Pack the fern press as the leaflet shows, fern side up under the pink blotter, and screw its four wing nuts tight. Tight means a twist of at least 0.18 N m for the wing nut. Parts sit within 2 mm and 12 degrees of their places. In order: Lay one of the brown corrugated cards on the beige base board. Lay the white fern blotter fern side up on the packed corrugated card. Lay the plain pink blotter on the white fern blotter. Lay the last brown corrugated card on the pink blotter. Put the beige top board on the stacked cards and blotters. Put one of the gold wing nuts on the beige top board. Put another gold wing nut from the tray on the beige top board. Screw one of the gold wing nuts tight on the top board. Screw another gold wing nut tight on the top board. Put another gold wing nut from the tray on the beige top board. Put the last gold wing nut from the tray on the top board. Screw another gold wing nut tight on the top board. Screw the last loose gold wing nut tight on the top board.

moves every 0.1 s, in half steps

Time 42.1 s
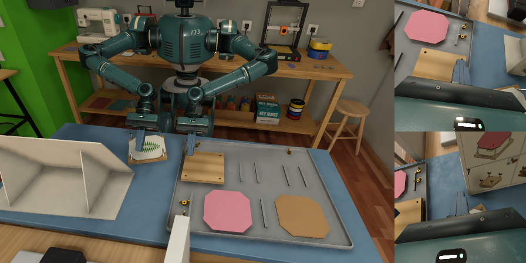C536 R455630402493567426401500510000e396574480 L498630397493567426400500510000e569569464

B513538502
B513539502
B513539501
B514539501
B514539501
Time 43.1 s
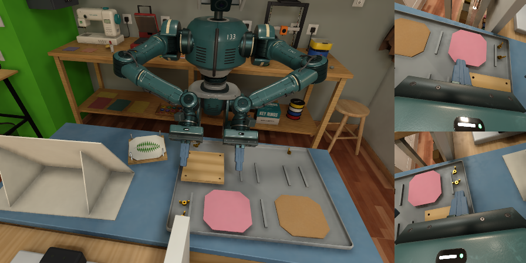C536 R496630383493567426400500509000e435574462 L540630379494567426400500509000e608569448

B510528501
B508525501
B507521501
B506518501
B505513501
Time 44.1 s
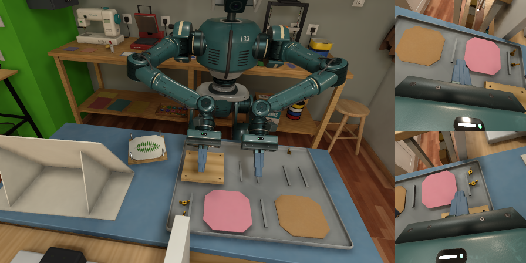C536 R509630378494567426400500509000e449574455 L553630374494567426400500508000e622569442

hold
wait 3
R499520473 L495518472
R500540446 L492536444
R499556432 L488550427
R499554432 L488550427
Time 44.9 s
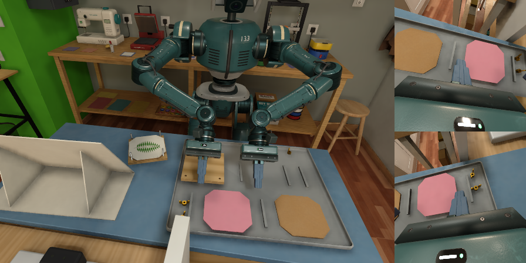C536 R509637369494567426400500509000e455579453 L551636365494567426400500508000e616574440

R499544448498498501500 L490540444
R499532463 L494530461
R500526477 L496524474
R500524484 L498524483e482508499
R499522487 L499522487e482510497
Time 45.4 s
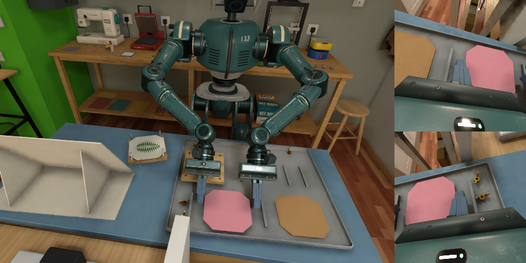C536 R509646360494567426400500508000e462585452 L550644354494567426400500508000e607580439

R501518490 L498518491
R504510493 L495512497
R509502496 L492504498
R513500499 L490500499
R510500501 L489500501
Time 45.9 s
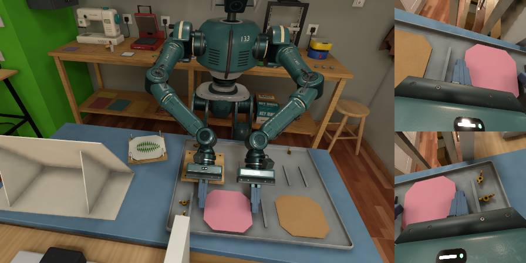C536 R510649358494567426400500508000e465586451 L548647353494567426400500508000e605582439

R512500501 L487500503
R516500500 L483500502
R516500500501498498500 L483500502501502502500
hold
hold
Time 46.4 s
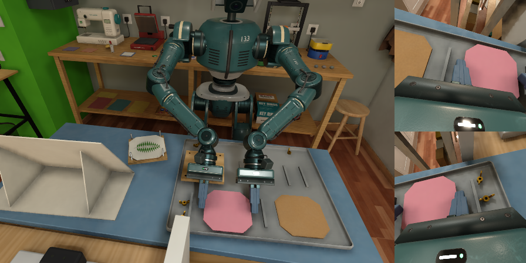C536 R510649358492567426400499510000e466587451 L548647353496567426400501507000e603582439

R516494502 L484492504
R517484505 L484484506
R517470513e491476496 L486470515
R519462523 L487462526
R519460544 L488458546
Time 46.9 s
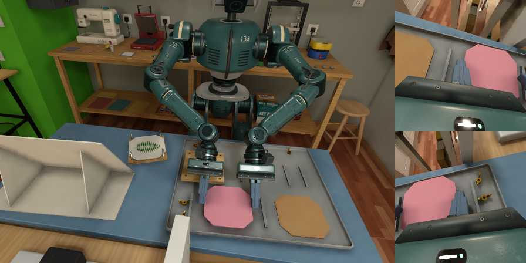C536 R510644360491567426401498510000e464583451 L548642355496567426400501507000e606579439

R522464566 L491464568
R521476584 L492474587e549474509
R523488595 L491486597e545482510
R524496599 L492494601e541490511
R524498599 L492498601501502504500e531494508
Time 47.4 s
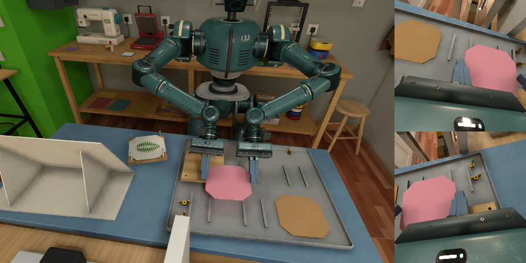C536 R512639381491567426401498510000e452579454 L550637376496567426400502506000e618573441

R519494588501488496500 L487494598501496504500
R512496582501480496500e458494520 L480494600501490504500
R507492570502474494500 L474492599501482504500
R504494563502468494500 L472492600501476504500
R501496560501464496500 L468494599501474504500
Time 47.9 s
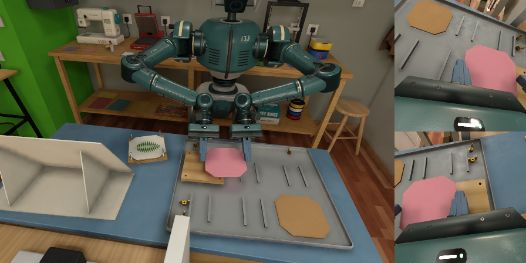C536 R511637400502567426400498496000e440578460 L549636400507567426400502491000e616575440

R503492559501464496500 L467492595499474504500e431510486
R507492551501468496500 L471494579499478504500e433488487
R510494540502476494500 L477492556499484504500e442480491
R514496524502484494500 L482496528e468488496
L485498511e486496498
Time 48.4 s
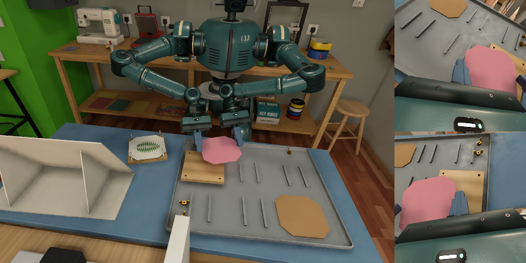C536 R508636409516567427403498477000e430575468 L546635417521567429404502473000e603574438

hold
hold
B500499500
B499496500
B498492500
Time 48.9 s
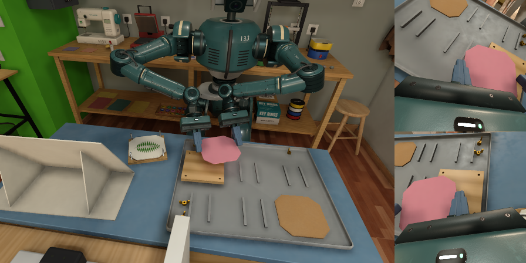C536 R507636410516567428403498476000e429575468 L545635418522567429404502473000e602574438

B496487499
B495483499
B494478499
B493475499
B492471498
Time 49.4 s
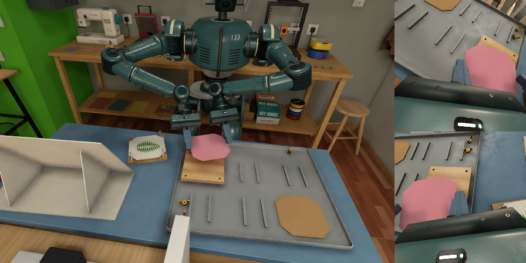C536 R498636413516567428403498477000e420575472 L536635421521567429404502473000e592574441

B491469498
B491466498
B490464499
B490462498
B489461498
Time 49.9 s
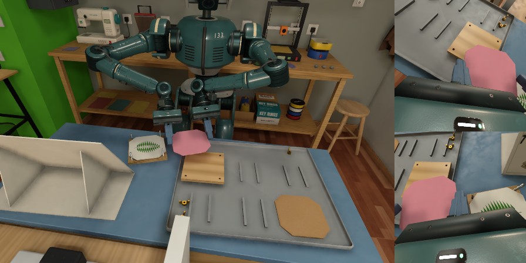C536 R478636421515567427403498477000e402575479 L516635429521567429403502474000e574574447

B489461498
B489460498
B489460498
B490461498
B490463498
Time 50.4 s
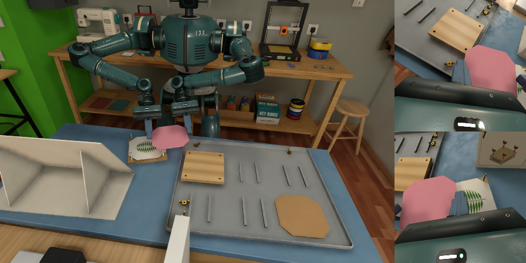C536 R457636428515567427402498478000e382575488 L495635436520567428403502475000e554574454

B490464498
B491467499
B492470499
B493474499
B493476499
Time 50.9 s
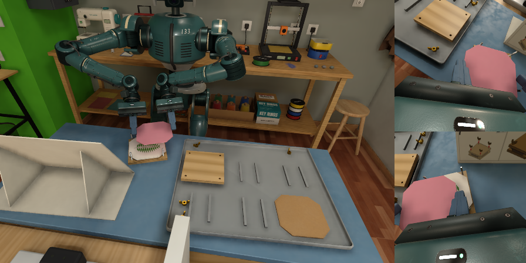C536 R441636435515567427402498478000e366575494 L479635442520567428403502475000e537574460

B494480499
B496484499
B497489499
B498494500
hold
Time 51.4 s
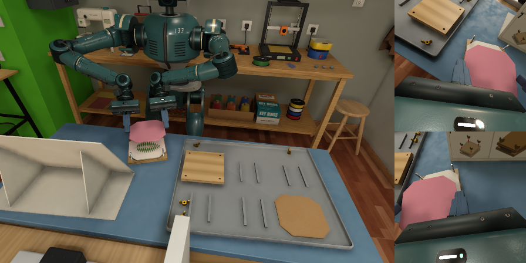C536 R435636437515567427402498479000e358575498 L473635445520567428403502475000e530574463

hold
hold
hold
hold
R519498507
L486498498e494486498
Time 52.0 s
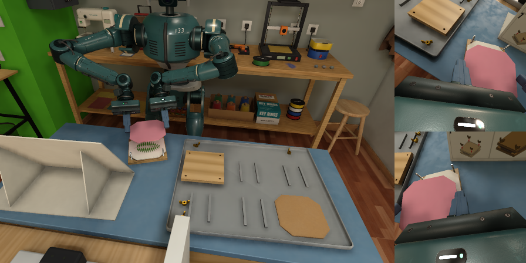C536 R435636437514567427402498479000e358575498 L473635445520567428403502475000e530574463

Le490488499
R519498507
hold
hold
hold
R519502482514494502500 L484504473512502511500
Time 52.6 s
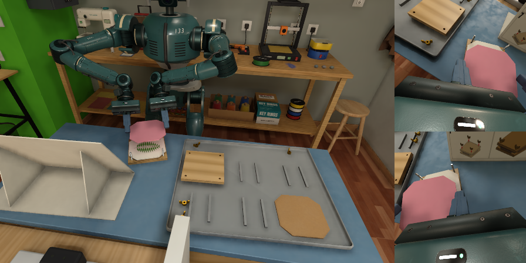C536 R435636437514567427402498479000e358576498 L473635445520567428403502475000e529572463

R517506457525494507500 L486512449523500516500
R522504448524492504500 L488516441522502518500
R523504460516494500500 L490512452515502514500
R521502474509494498500e526486480 L488506466
R523504483 L490502477502504507500
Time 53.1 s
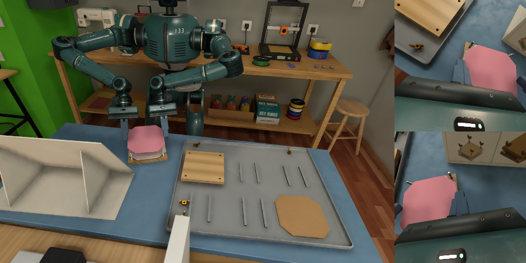C536 R435638426510578439403495477000e366570491 L473638433516578440404499473000e536573464

R523502490 L490500483
R522502493 L489498487498504506500
R519502499493496494500 L487502493491504504500
R519508505487496493500 L486504496485504502500
R519510507484496492500 L485506500482504499500
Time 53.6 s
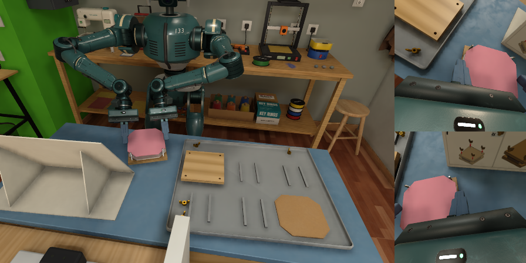C536 R436639423510577437403494477000e367572490 L474640431516577438403499474000e536574464

R518510509484494490500 L485506500482504499500
R518510509484494490500 L485508502481504501500e478506498
R518510509484494492500 L485506502481504501500
hold
hold
